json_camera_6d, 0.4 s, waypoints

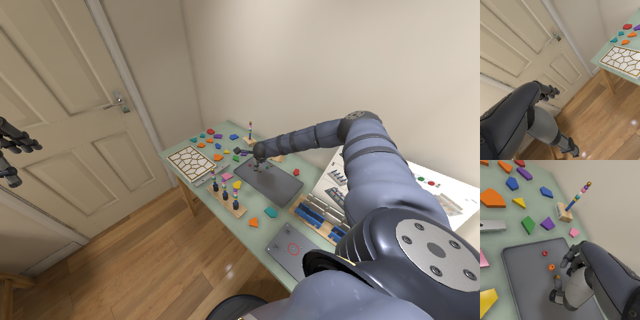R 83 33 839, 1 73 68, 10 -68 73, 12, tips 18 28 106, 17 66 108, 7 43 74, -10 40 66, -21 39 59. L -441 3 327, 0 73 69, 51 59 -62, 96, tips 15 12 123, 21 -106 124, 4 -106 125, -13 -107 122, -28 -104 102. Base. Head -31 44. Camera 666, 0 -73 -69
{"right": {"position": [0.083, 0.033, 0.839], "rotation": [-0.995, -0.067, 0.079, 0.103, -0.678, 0.728], "gripper": 0.012, "thumb": [0.018, 0.028, 0.106], "index": [0.017, 0.066, 0.108], "middle": [0.007, 0.043, 0.074], "ring": [-0.010, 0.040, 0.066], "little": [-0.021, 0.039, 0.059]}, "left": {"position": [-0.441, 0.003, 0.327], "rotation": [0.858, -0.354, 0.372, 0.513, 0.590, -0.624], "gripper": 0.096, "thumb": [0.015, 0.012, 0.123], "index": [0.021, -0.106, 0.124], "middle": [0.004, -0.106, 0.125], "ring": [-0.013, -0.107, 0.122], "little": [-0.028, -0.104, 0.102]}, "base": [0.000, 0.000, 0.000], "head": [-0.538, 0.759]}

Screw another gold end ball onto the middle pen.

{"right": {"position": [0.111, 0.049, 0.875], "rotation": [-0.996, 0.065, -0.069, -0.095, -0.682, 0.725], "gripper": 0.011, "thumb": [0.017, 0.027, 0.107], "index": [0.017, 0.066, 0.108], "middle": [0.007, 0.043, 0.074], "ring": [-0.010, 0.040, 0.066], "little": [-0.021, 0.039, 0.059]}, "left": {"position": [-0.441, 0.003, 0.327], "rotation": [0.858, -0.353, 0.372, 0.513, 0.590, -0.623], "gripper": 0.096, "thumb": [0.015, 0.012, 0.123], "index": [0.021, -0.106, 0.124], "middle": [0.004, -0.106, 0.125], "ring": [-0.013, -0.107, 0.122], "little": [-0.028, -0.104, 0.102]}, "base": [0.000, 0.000, 0.000], "head": [-0.535, 0.760]}
